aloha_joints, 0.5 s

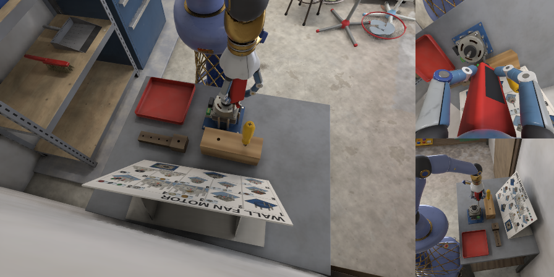R joints -16 24 11 106 -5 50 -5, 459 187 215, -1 0 -100, 82 57 0, 39, tips 0 -24 145, 20 17 144, -30 13 145. Torso joints 594. Base. Camera 830 219 688, -41 -14 -90, -23 97 -5
[-0.287, 0.426, 0.184, 1.851, -0.091, 0.879, -0.092, 0.28, 0.000, -0.024, 0.145, 0.020, 0.017, 0.144, -0.030, 0.013, 0.145, 0.594, 0.000, 0.000, 0.000]

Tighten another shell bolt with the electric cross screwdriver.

[-0.283, 0.389, 0.189, 1.829, -0.083, 0.935, -0.097, 0.17, 0.001, -0.006, 0.137, -0.018, 0.001, 0.118, 0.015, -0.001, 0.118, 0.594, 0.000, 0.000, 0.000]
